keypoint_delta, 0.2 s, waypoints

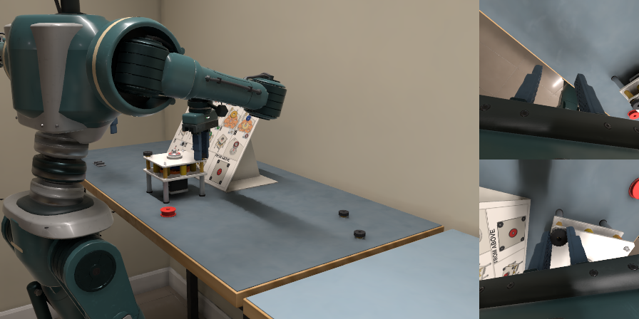R -106 335 1403, 0 100 0, -50 0 -87, 24. L -412 293 1569, 0 100 0, 89 0 -45, 50. Base. Camera 455, 0 24 97, 100 0 0

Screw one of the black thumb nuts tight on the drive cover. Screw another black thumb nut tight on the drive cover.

R500500500505500510495500490 B500500500
